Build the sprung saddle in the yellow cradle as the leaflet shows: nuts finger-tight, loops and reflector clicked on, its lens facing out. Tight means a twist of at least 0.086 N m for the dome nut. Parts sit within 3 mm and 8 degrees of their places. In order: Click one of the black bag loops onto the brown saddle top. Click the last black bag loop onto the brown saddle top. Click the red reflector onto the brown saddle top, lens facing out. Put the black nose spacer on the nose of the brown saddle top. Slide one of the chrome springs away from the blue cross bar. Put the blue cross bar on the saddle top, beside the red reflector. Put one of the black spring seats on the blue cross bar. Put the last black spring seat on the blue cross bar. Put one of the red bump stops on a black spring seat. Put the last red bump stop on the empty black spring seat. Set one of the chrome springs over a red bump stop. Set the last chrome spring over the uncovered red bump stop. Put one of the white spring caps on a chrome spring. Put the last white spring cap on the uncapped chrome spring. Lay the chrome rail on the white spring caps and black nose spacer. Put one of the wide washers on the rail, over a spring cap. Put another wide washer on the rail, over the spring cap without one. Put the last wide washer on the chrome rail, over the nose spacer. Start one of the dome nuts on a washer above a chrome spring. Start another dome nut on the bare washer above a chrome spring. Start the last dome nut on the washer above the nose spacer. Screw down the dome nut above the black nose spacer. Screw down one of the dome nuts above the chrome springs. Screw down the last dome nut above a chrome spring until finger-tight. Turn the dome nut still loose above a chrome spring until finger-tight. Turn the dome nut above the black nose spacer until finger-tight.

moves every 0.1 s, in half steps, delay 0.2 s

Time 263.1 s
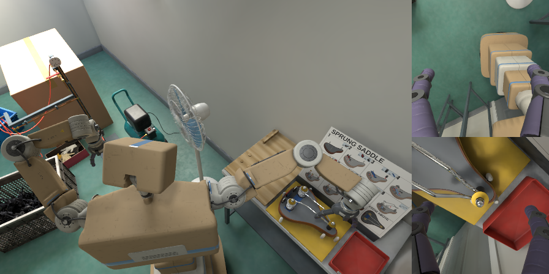C550 R617766349500600500596500472124t500429646i500570647e573681376 L369736413500600500599500513126t500575646i500426647e327663379

R500500498t500505500i500488500
R498500498t500504500i500487500
R498500496500498500500t500505500i500488500
R498500498t500506500i500488500
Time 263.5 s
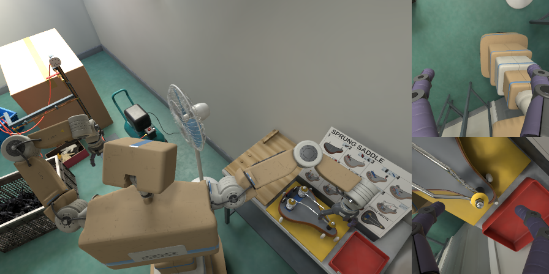C550 R617767349500600500596500472096t500442646i500555647e573681376 L369736413500600500599500513126t500575646i500426647e327663379

R498500498t500508500i500488500
R498500498500498500500t500508500i500488500
R498500498t500508500i500488500
R498500498t500508500i500488500
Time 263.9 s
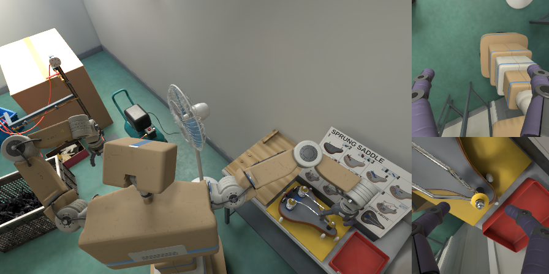C550 R617767349500600500596500473073t500450646i500540646e573682376 L369736413500600500599500513126t500575646i500426647e327663379

R498500498t500508500i500488500
R500500498502498500500t500511500i500488500
R500500498t500512500i500495500
R498502498500498500500t500512500i500495500
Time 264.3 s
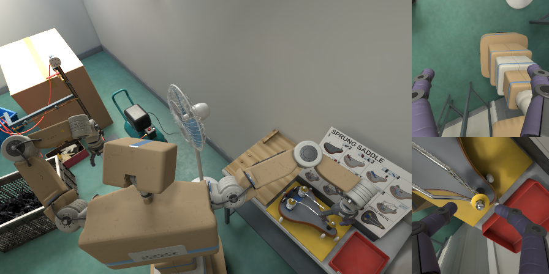C550 R617768349500600500597500474049t500461646i500526647e573682376 L369736413500600500599500513126t500575646i500426647e327663379

R498508498t500513500i500497500
R498512498t500502499i500496499
R498508498t500504498i500490497
Rt500505500i500495500
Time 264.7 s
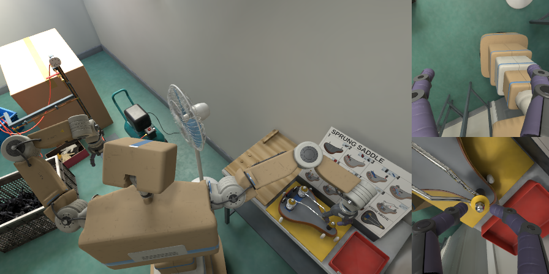C550 R617770349500600500597500475030t500474646i500521647e574683376 L369736413500600500599500513126t500575646i500426647e327663379

Rt500503501
Rt500503501i500499502
Rt500505500i500497501
Ri500495500
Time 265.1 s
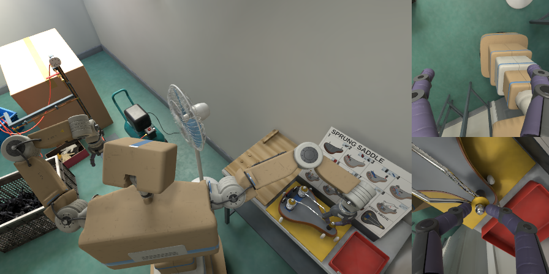C550 R617771350499600500597500476019t500480646i500515646e574684376 L369736413500600500599500513126t500575646i500426647e327663379

Rt500505500i500494500
Rt500505500i500499499
Rt500501500i500497499
Rt500503499i500492497
Rt500504498i500488496
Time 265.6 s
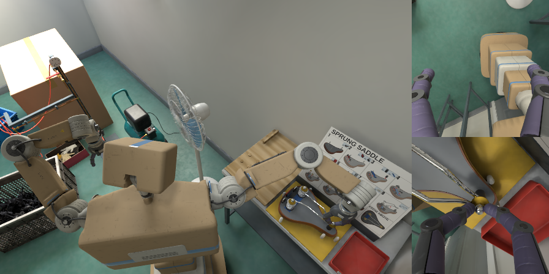C550 R617771349500600500597500476011t500485646i500513647e574684376 L369736413500600500599500513126t500575646i500426647e327663379

Rt500505498i500489496
hold
R498496498500508500500t500505498
R498496498500548500500
R498498496500592498500
R498498498500614498500e495472488
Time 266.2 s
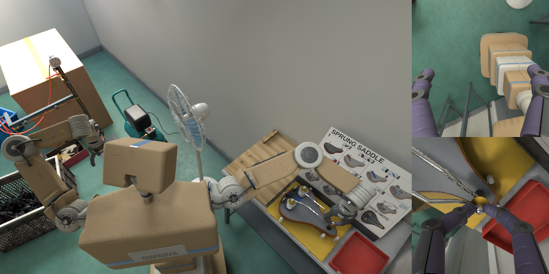C550 R617771349500600500596500474009t500486646i500512647e574684376 L369736413500600500599500513126t500575646i500426647e327663379

R498496498500618500500
R498496498500618500500e498490494
R498498498500618498500e498502504
R498498500500616498500e500504504
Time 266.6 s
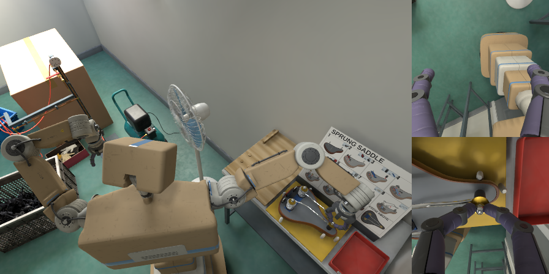C550 R617771349499600500542500409009t500486646i500512647e573679374 L369736413500600500599500513126t500575646i500426647e327663379

R498496500500618500500e500500502
R498498500500618500500e500500500
R498498500500618500500e500502500
R498498500500616498500e500502502
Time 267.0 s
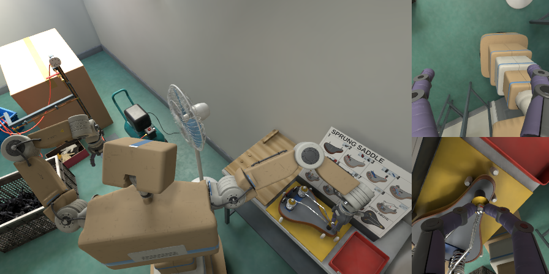C550 R617771349500600500458499409009t500486646i500512647e573679374 L369736413500600500599500513126t500575646i500426647e327663379

R498498500500616498500e500498500
R500498500500616500500e500498498
R500498500502620500500e502502498
R500498500502616498500e500500500
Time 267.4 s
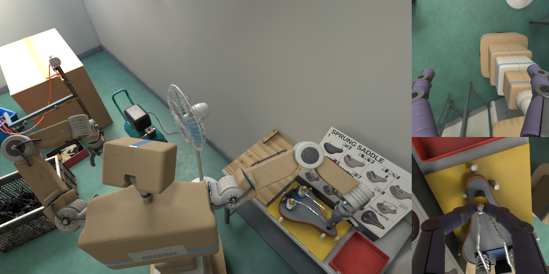C550 R617771349500600499404500473009t500486646i500512647e573679374 L368736413500600500599500513126t500575646i500426647e327663379

R500498500500618498500e500500500
R500498500500620500500e500502500
R500498500500620500500e500500500
R500498498500616500500e500500500
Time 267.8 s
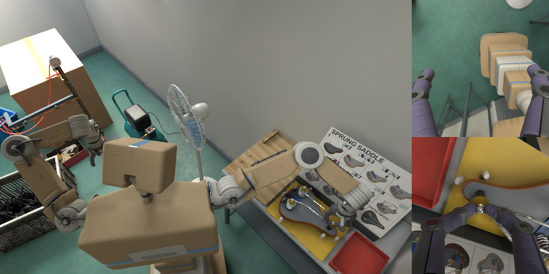C550 R617771349500600500417500556009t500486646i500512647e573679374 L368737413500600500599500513126t500575646i500426647e327663379

R502498498500618500500e502502498
R502498498500618498500e502504500
R500498498500618498500
R500498498500620498500e497488492
